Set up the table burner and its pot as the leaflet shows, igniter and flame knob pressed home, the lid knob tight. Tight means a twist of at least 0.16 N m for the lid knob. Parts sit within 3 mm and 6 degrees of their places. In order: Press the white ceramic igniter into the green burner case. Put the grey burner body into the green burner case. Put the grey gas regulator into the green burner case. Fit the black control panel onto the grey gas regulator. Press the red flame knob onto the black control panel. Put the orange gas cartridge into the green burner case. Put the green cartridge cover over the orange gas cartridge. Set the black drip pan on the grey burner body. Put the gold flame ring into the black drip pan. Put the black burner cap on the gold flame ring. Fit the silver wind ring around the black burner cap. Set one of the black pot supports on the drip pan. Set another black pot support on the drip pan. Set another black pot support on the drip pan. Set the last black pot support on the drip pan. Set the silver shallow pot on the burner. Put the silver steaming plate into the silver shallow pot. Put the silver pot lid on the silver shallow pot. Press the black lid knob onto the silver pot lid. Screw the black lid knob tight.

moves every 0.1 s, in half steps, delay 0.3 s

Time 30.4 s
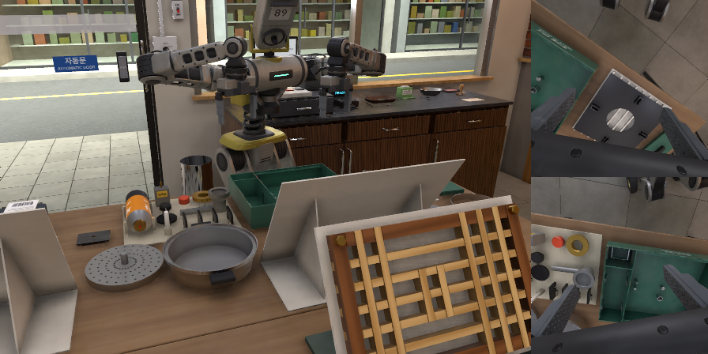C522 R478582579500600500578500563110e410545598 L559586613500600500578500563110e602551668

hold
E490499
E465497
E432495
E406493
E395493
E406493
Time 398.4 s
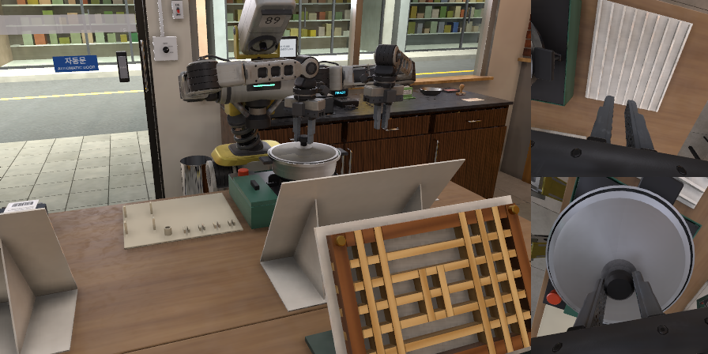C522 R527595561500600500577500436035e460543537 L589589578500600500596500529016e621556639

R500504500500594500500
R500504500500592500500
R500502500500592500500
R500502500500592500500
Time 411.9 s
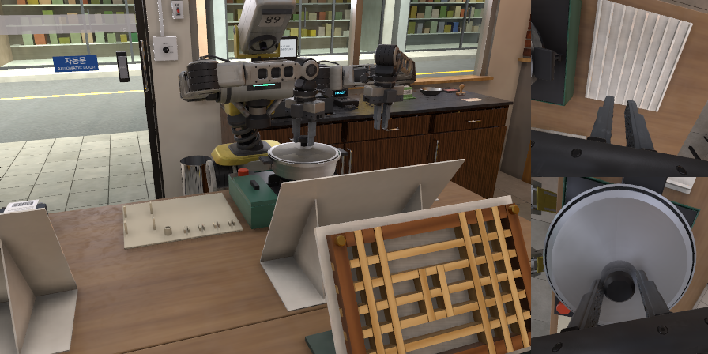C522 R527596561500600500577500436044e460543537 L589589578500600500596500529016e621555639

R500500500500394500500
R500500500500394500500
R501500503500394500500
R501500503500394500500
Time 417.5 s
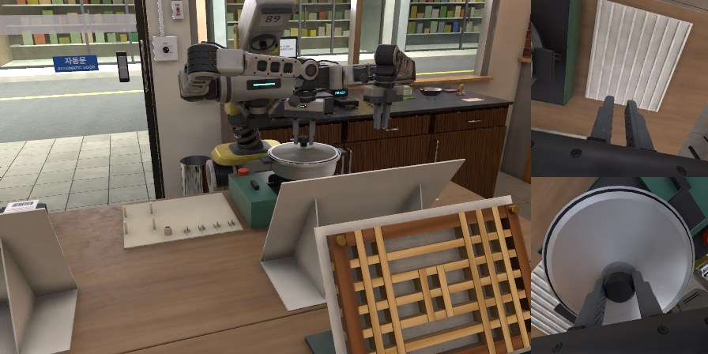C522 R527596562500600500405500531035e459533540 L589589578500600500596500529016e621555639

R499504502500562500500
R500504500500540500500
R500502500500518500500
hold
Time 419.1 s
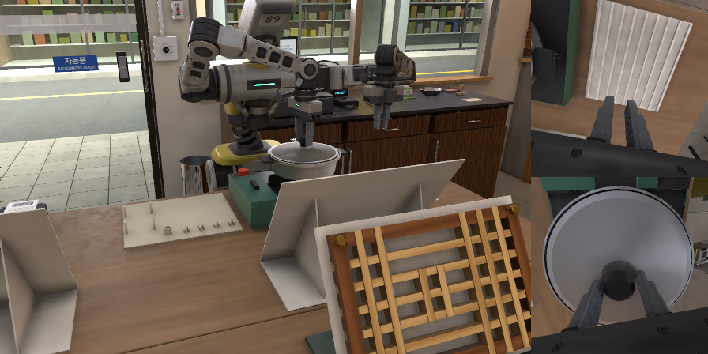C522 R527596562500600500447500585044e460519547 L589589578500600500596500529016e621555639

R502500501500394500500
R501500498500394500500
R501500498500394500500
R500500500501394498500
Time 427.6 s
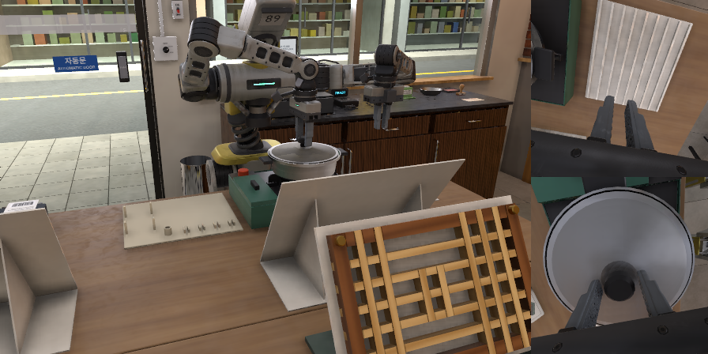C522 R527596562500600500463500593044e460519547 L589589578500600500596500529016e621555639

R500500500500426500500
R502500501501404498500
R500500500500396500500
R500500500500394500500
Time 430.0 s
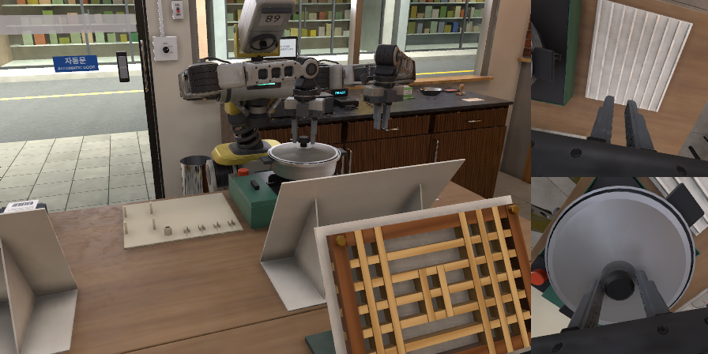C522 R527595562500600500596500472044e460544536 L589589578500600500596500529016e621555639

R500500500500394500500
R499500502500394500500
R499500502500394500500e502504501
R500500500500398500500
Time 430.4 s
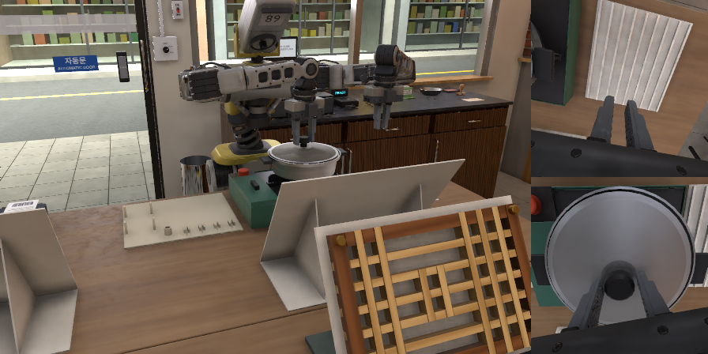C522 R527596561500600500581500558044e460548536 L589589578500600500596500529016e621555639

R500498500500416500500
R499500502500440500500
R500500500500468500500
hold
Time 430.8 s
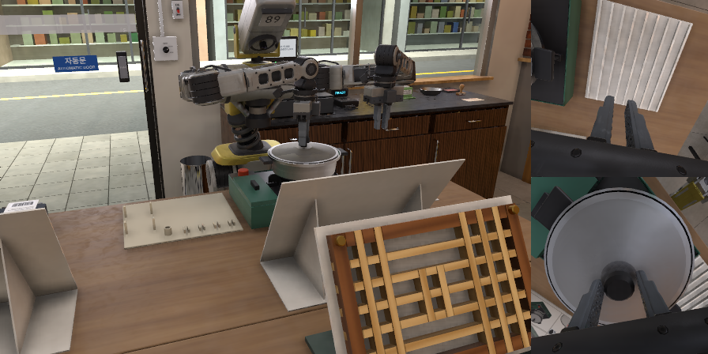C522 R527595562500600500516500599044e460550536 L589589578500600500596500529016e621555639

hold
hold
R500500500500500500460
R500500500500500500460
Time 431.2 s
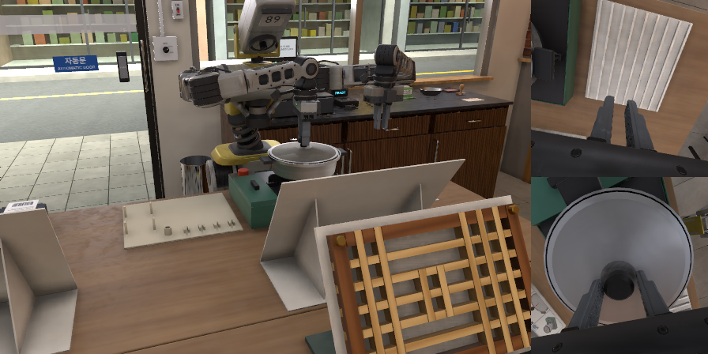C522 R527595562500600501487499599044e461551536 L589589578500600500596500529016e621555639

R500500500500500500465
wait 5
R500502500500510500500
R500502500500530500500
R500504500500554500500
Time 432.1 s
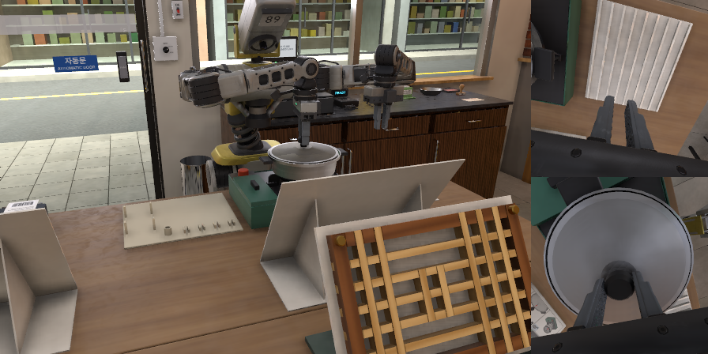C522 R527595562500600501487499599035e461551536 L589589578500600500596500529016e621555639

R500504500500576500500
R500504500499588502500
R500504500499594502500
R500504500500594500500
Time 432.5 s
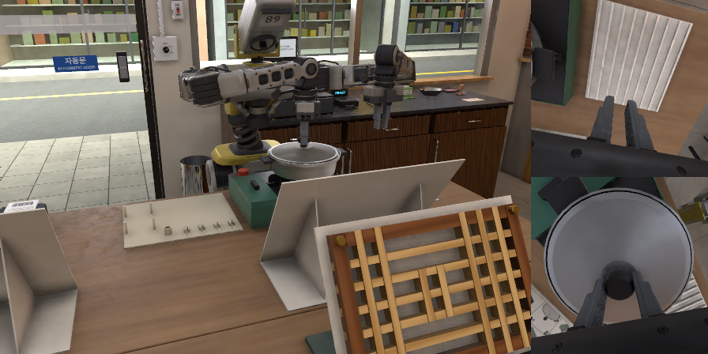C522 R527595562500600501509499600035e460550536 L589589578500600500596500529016e621555639

R500504500500594500500
R500504500499594502500
R500502500500596500500
R500504500500596500500
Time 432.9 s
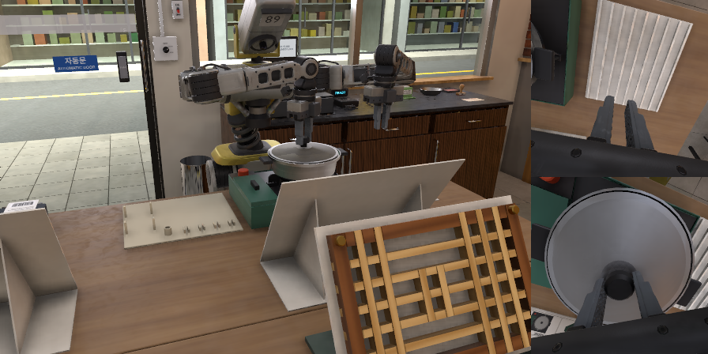C522 R527595562500600500570499572035e460548536 L589589578500600500596500529016e621555639

R500504500499594502500
R500500500500496500500
hold
hold
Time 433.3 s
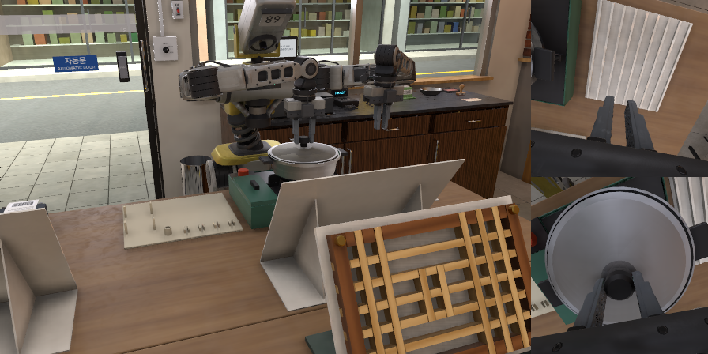C522 R527595562501600500599499517035e460546536 L589589578500600500596500529016e621555639

hold
hold
hold
R500504500
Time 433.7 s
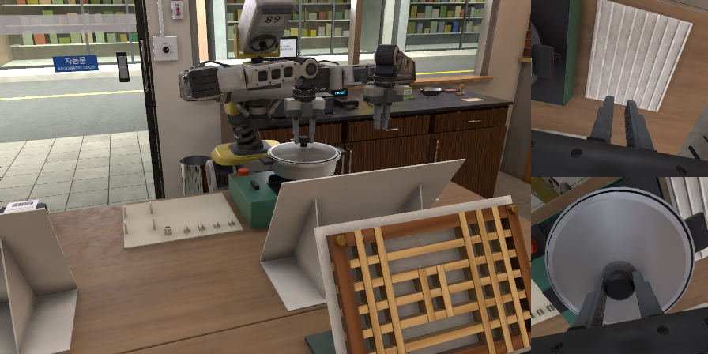C522 R527595562500600500600500510035e460546536 L589589578500600500596500529016e621555639

R500510500
R500516500
hold
R500516500500500500500
hold
R500516500500502500500
hold
R500516500500504500500
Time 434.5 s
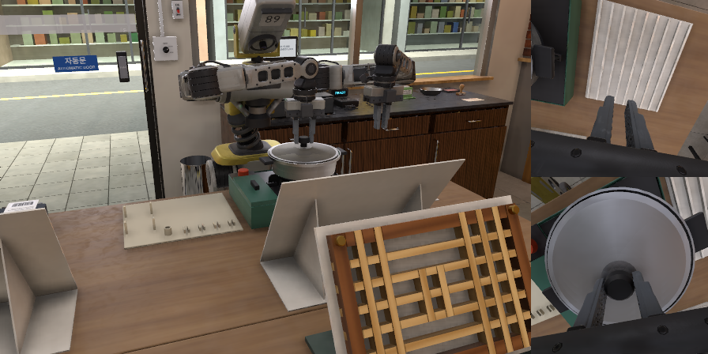C522 R527595562501600500600499510035e460546536 L589589578500600500596500529016e621555639

hold
R500516500500504500500
hold
hold
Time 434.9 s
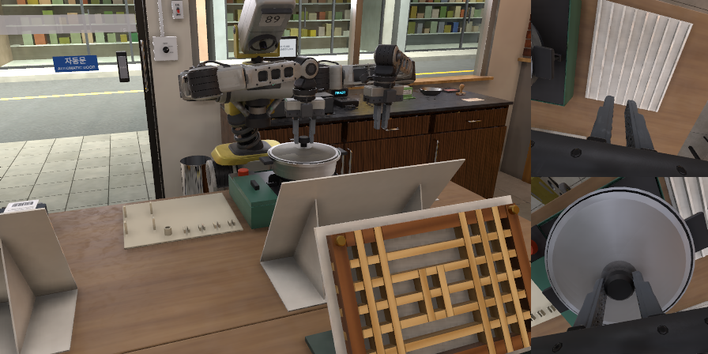C522 R527595562501600500600499508035e460546536 L589589578500600500596500529016e621555639

hold
hold
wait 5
R500518500
hold
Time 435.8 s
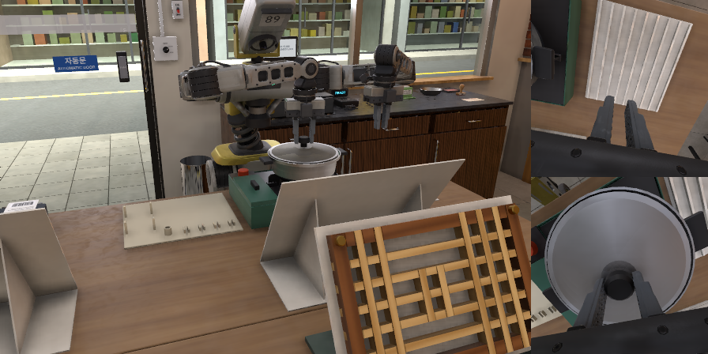C522 R527595562501600500600499507035e460546536 L589589578500600500596500529016e621555639

R500520500500504500500
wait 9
R500518500502504501500
R500520500
R500520500502504501500
hold
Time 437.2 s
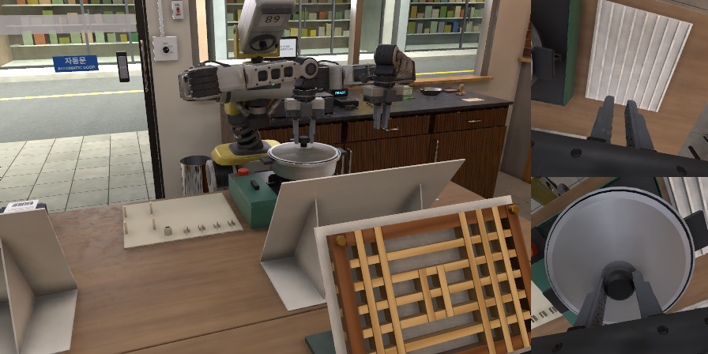C522 R527595562501600499600499506035e460546536 L589589578500600500596500529016e621555639

R500520500502504501500
hold
R500520500502504501500
hold
R500520500502504501500
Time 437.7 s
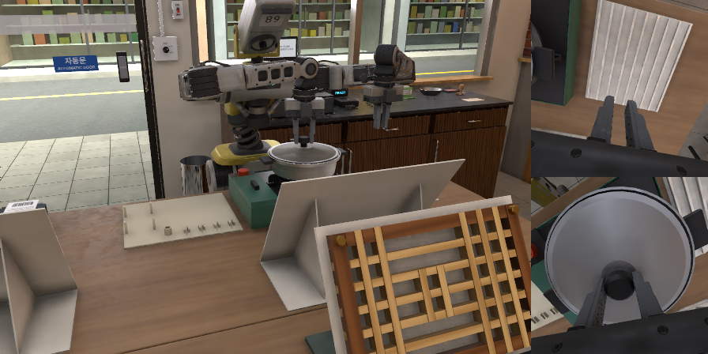C522 R527595562501600499600499504035e460546536 L589589578500600500596500529016e621555639

R500520500502506501500
hold
hold
R500520500502504501500
hold
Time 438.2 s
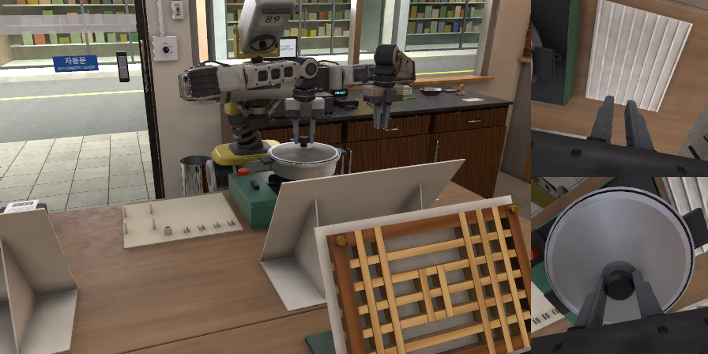C522 R527595562501600500600499502035e460546536 L589589578500600500596500529016e621555639

R500520500502504501500
hold
R500520500502504501500
hold
R500520500502504501500
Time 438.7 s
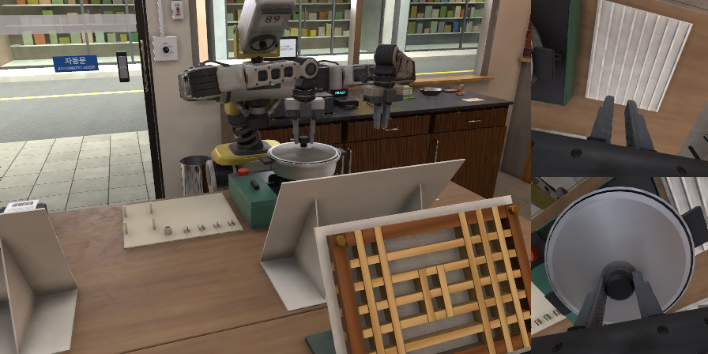C522 R527595562501600500600499501035e460546536 L589589578500600500596500529016e621555639

hold
R500520500502504501500
hold
hold
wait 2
